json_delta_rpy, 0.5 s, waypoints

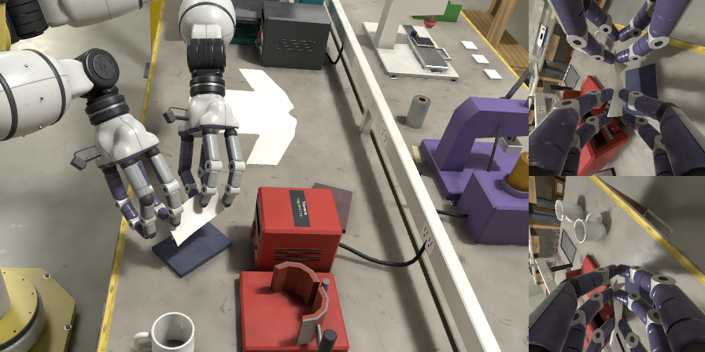R 752 91 1020, 63 -13 -76, -75 16 -64, 0, tips 30 -8 235, 29 11 235, -29 6 232, -29 -16 238. L 788 231 1014, 49 -54 -69, -75 16 -65, 5, tips 29 15 234, 29 -16 235, -29 -23 235, -29 23 234. Camera 1296 -501 1842, -35 68 -64, 83 54 12

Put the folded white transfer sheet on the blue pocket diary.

{"right": {"position": {"x": 0.0, "y": 0.1, "z": 0.0}, "thumb": {"thumb_x": 0.0, "thumb_y": 24.3, "thumb_z": -12.5}, "index": {"index_x": 0.0, "index_y": -36.0, "index_z": -19.6}, "middle": {"middle_x": 0.0, "middle_y": -31.3, "middle_z": -16.5}, "ring": {"ring_x": 0.0, "ring_y": 41.6, "ring_z": -22.5}}, "left": {"position": {"x": -3.7, "y": 30.8, "z": 12.4}, "rotation": {"roll": 9.6, "pitch": -2.7, "yaw": 8.4}, "grip": 0.02, "thumb": {"thumb_x": -0.4, "thumb_y": -0.9, "thumb_z": -0.7}, "index": {"index_x": 0.0, "index_y": 0.5, "index_z": -0.8}, "middle": {"middle_x": 0.0, "middle_y": -0.4, "middle_z": 0.1}, "ring": {"ring_x": 0.0, "ring_y": 0.4, "ring_z": 0.5}}}
